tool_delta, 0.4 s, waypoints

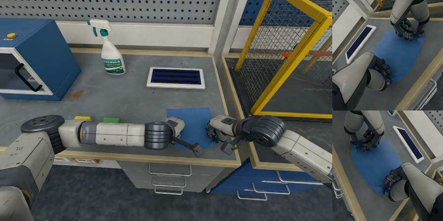R 181 504 268, 0 100 1, -49 -1 87, 6, tips 16 38 122, 21 57 124, 4 61 124, -12 58 122, -28 60 109. L 35 504 261, 0 100 1, -42 1 -91, 6, tips 16 -39 122, 21 -58 124, 4 -62 124, -12 -59 122, -28 -61 109. Camera 1338, 0 78 62, 100 0 0

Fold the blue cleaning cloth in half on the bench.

R501501504501500500517t499488503i501508502m500503502r500505500l500505500 L500499503499500500517t499513503i500493502m500498502r500496500l500495500
